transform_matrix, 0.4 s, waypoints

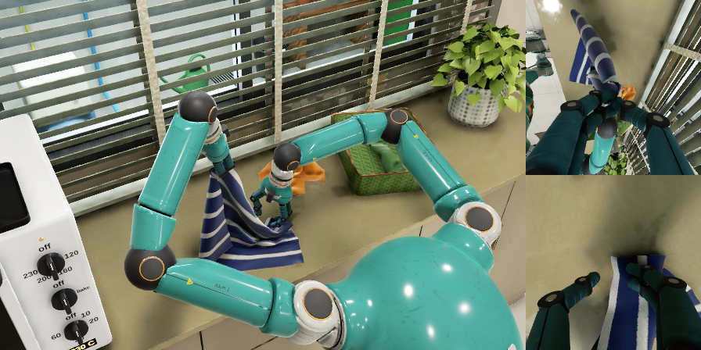R 512 72 33, 21 12 -97, -82 -51 -25, 37, tips 0 -28 145, 12 26 147, -12 27 147. L 441 235 325, 33 -31 -89, 94 6 32, 0, tips 0 6 144, 12 -5 147, -12 1 145. Base. Camera -439 632 1055, 68 -39 -62, -51 -86 -1
right matrix: 0.527 -0.823 0.214 0.512 -0.850 -0.512 0.125 0.072 0.007 -0.247 -0.969 0.033; gripper: 0.037; thumb: 0.000 -0.028 0.145; index: 0.012 0.026 0.147; middle: -0.012 0.027 0.147
left matrix: 0.050 0.944 0.326 0.441 0.947 0.058 -0.315 0.235 -0.316 0.325 -0.891 0.325; gripper: 0.000; thumb: 0.000 0.006 0.144; index: 0.012 -0.005 0.147; middle: -0.012 0.001 0.145
base: 0.000 0.000 0.000

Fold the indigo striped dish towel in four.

right matrix: 0.527 -0.822 0.215 0.511 -0.850 -0.512 0.128 0.073 0.005 -0.250 -0.968 0.019; thumb: 0.000 -0.028 0.146
left matrix: 0.050 0.944 0.326 0.441 0.947 0.058 -0.315 0.235 -0.316 0.324 -0.892 0.325; thumb: 0.000 -0.002 0.140; index: 0.012 0.003 0.143; middle: -0.012 0.005 0.143
